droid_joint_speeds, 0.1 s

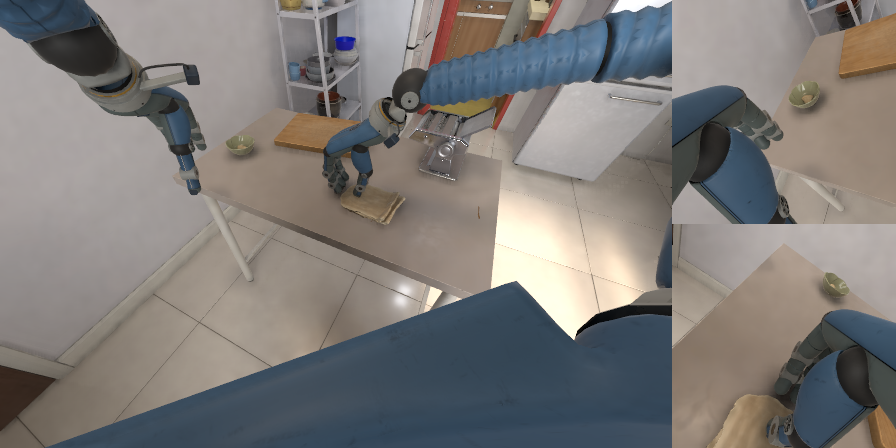R joints 115 54 54 112 -89 -38 11, 637 -247 34, -4 -5 -100, 72 70 -6, 35, tips 26 44 198, 37 105 200, 7 104 199, -22 106 194. L joints 154 -16 4 110 30 -7 -14, 697 136 167, 0 0 -100, -100 0 0, 154, tips 26 17 196, 37 -167 198, 7 -168 200, -22 -169 194. Torso joints 99. Camera 94 -28 521, 63 -21 -75, -32 -95 0

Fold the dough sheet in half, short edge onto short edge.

[-0.02, -0.01, -0.02, 0.00, -0.04, 0.03, 0.03, 0.78, 0.000, 0.000, 0.000, 0.000, 0.000, 0.000, 0.000, 0.000, 0.000, 0.000, 0.000, 0.000, 0.00, 0.00, 0.00, 0.00, 0.00, 0.00, 0.00, 0.00, 0.000, 0.000, 0.000, 0.000, 0.000, 0.000, 0.000, 0.000, 0.000, 0.000, 0.000, 0.000, 0.000]
